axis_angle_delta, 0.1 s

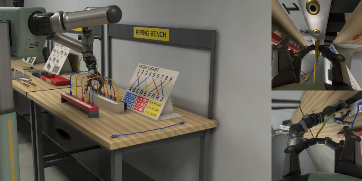R 497 -75 350, 45 50 -74, -50 -55 -67, 0, tips 0 -10 130, 23 78 145, 0 5 132, -23 77 145. L 536 -113 86, -29 -58 -76, 91 -41 -3, 6, tips 0 13 143, 23 -79 145, 0 -11 146, -23 -78 145. Base. Camera -1157 -1925 608, 74 64 -21, 66 -75 0

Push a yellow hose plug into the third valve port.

right position: 0.1 -0.1 -0.4; gripper: 0.1; thumb: 0.0 0.5 -0.3; index: 0.0 0.0 0.0; middle: 0.0 -0.8 -0.5; ring: 0.0 0.0 0.0
left position: -0.2 0.1 -1.4; rotation: 0.98 0.20 0.09 0.4; gripper: 0.0; thumb: 0.0 -2.3 -1.2; index: 0.0 0.0 0.0; middle: 0.0 3.6 -2.4; ring: 0.0 -0.1 0.0
base: 0.0 0.0 0.0
